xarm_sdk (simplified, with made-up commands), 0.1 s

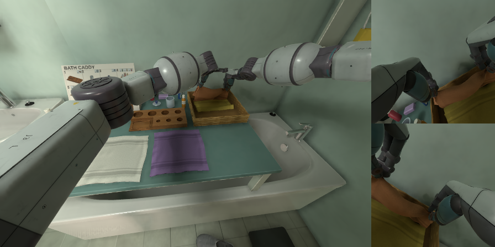R 1036 -366 123, 31 0 -95, 95 1 31, 0, tips 20 47 154, 31 66 155, 5 64 155. L 1029 -184 158, 31 0 -95, -95 -1 -31, 0, tips 21 -48 153, 31 -60 154, 5 -59 154. Base. Head -6 41. Camera 240 -8 526, 75 -7 -66, -10 -100 0
right.set_servo_cartesian([1036.4, -365.8, 123.0, 162.1, 0.1, 90.7])
right.set_gripper_position(0)
right.move_thumb(20.2, 46.9, 153.7)
right.move_index(30.7, 66.4, 154.7)
right.move_middle(5.4, 63.8, 155.0)
left.set_servo_cartesian([1029.3, -183.7, 158.4, -161.9, 0.0, -89.5])
left.set_gripper_position(0)
left.move_thumb(20.5, -47.8, 152.9)
left.move_index(30.7, -60.0, 154.1)
left.move_middle(5.2, -58.8, 153.5)
base.move(0.0, 0.0, 0.0)
head.move(-5.7, 41.4)

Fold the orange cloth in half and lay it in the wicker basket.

right.set_servo_cartesian([1029.8, -366.4, 120.5, 162.2, 0.1, 90.7])
right.move_thumb(26.1, 82.0, 138.1)
right.move_index(28.7, 44.6, 144.3)
right.move_middle(6.8, 51.4, 148.2)
left.set_servo_cartesian([1020.5, -182.5, 150.8, -162.2, 0.1, -89.5])
left.move_thumb(25.4, -81.1, 138.0)
left.move_index(28.1, -37.7, 143.0)
left.move_middle(6.9, -48.9, 147.9)
base.move(-0.1, -0.1, 0.0)
